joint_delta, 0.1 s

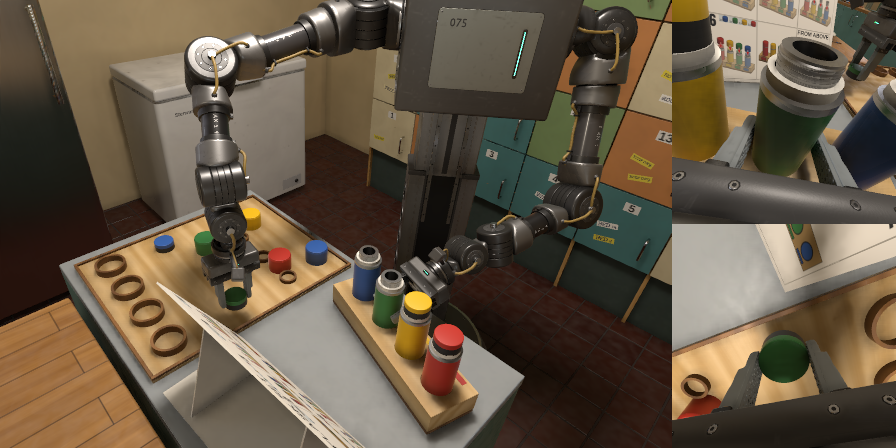R joints 79 53 -123 80 -48 0 -102, 475 -492 835, 0 0 -100, 66 -75 0, 50. L joints 19 5 -62 81 -3 -17 20, 476 -156 854, 51 -78 -37, -83 -55 0, 60. Torso joints 855. Base. Camera 1185 -211 1550, -82 -7 -57, -11 99 3

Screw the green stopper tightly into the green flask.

R507498499518495491495490 L500500500500500500500490 B500500500
